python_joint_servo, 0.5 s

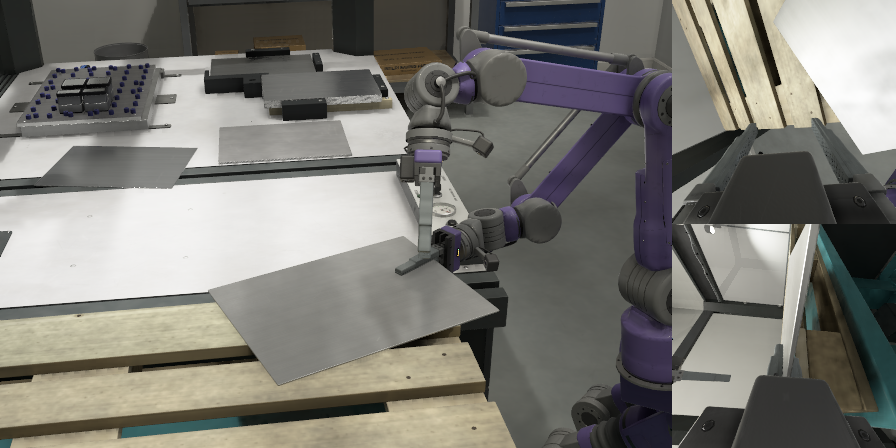R joints -53 30 129 93 28 -13, 296 472 146, 16 99 0, 0 0 -100, 3. L joints 56 0 71 -25 71 -18, 155 626 313, -30 49 -82, 43 -70 -58, 80. Torso joints 231. Camera -414 1529 901, 56 -69 -46, -78 -62 -2
right.servo_j([-0.919, 0.532, 2.255, 1.626, 0.497, -0.219])
right.gripper.move(0.003)
left.servo_j([0.984, -0.002, 1.240, -0.437, 1.240, -0.315])
left.gripper.move(0.080)
torso.move(0.231)

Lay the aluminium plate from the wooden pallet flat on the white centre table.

right.servo_j([-0.908, 0.433, 2.088, 1.656, 0.353, -0.241])
right.gripper.move(0.000)
left.servo_j([0.981, -0.003, 1.240, -0.439, 1.241, -0.313])
